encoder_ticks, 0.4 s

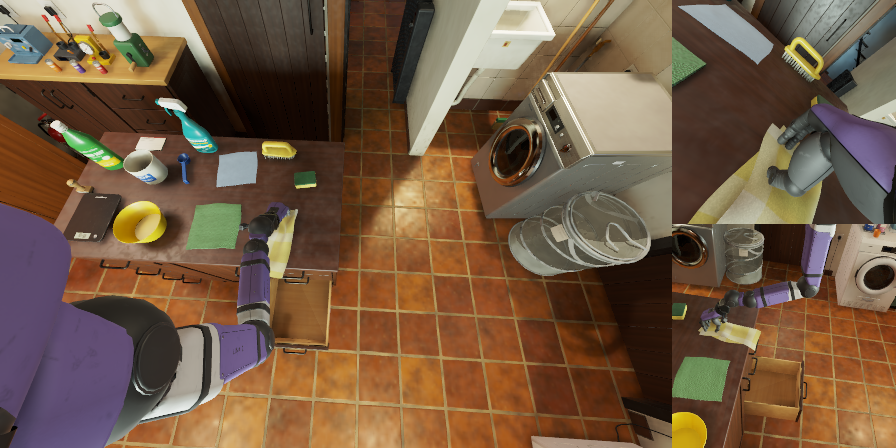R joints -104 -10 92 13 -45 3, -66 405 606, 0 1 -100, 2 100 1, 35, tips 15 20 122, 21 70 123, 5 71 122, -12 66 119, -28 68 108. Torso joints 589. Base. Camera 197 56 1476, -2 36 -93, 100 6 0
866,1938,3097,2196,1534,2080,35,15,20,122,21,70,123,5,71,122,-12,66,119,-28,68,108,589,0,0,2048

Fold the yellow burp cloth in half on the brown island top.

803,2007,3023,2385,1532,2118,34,15,22,122,21,70,123,4,71,123,-12,66,120,-28,68,108,589,0,0,2048
